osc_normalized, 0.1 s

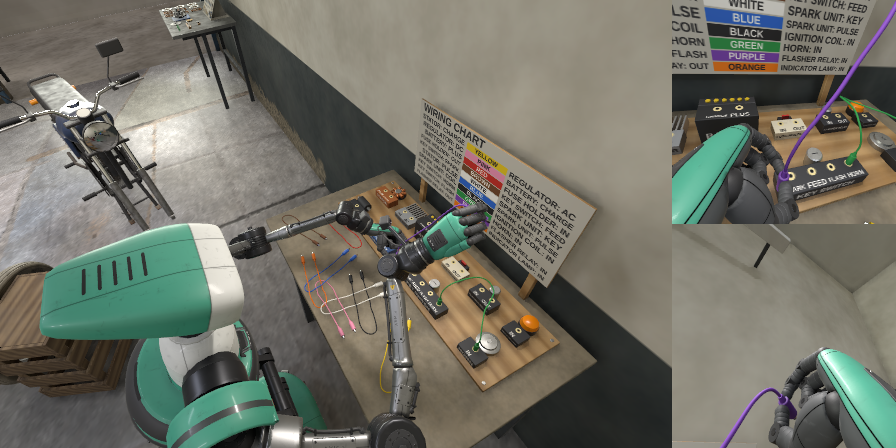R 680 -120 458, 100 -5 -3, 1 -36 93, 0, tips 18 35 106, 19 56 108, 7 45 63, -10 43 56, -22 42 51. L 628 84 116, 0 -69 -72, -100 1 0, 1, tips 18 -35 106, 18 -57 108, 7 -45 63, -10 -42 56, -22 -42 51. Base. Camera 210 -459 984, 26 64 -72, 89 -45 -8

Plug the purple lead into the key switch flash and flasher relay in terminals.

[0.040, -0.003, -0.076, 0.101, 0.060, -0.011, 1.00, 0.000, 0.000, 0.000, 0.000, 0.000, 0.000, 0.000, 0.000, 0.000, 0.000, 0.000, 0.000, 0.000, 0.000, 0.000, 0.000, 0.000, 0.000, 0.000, 0.000, 0.000, 1.00, 0.000, 0.000, 0.000, 0.000, 0.000, 0.000, 0.000, 0.000, 0.000, 0.000, 0.000, 0.000, 0.000, 0.000, 0.000, 0.000, 0.000, 0.000]
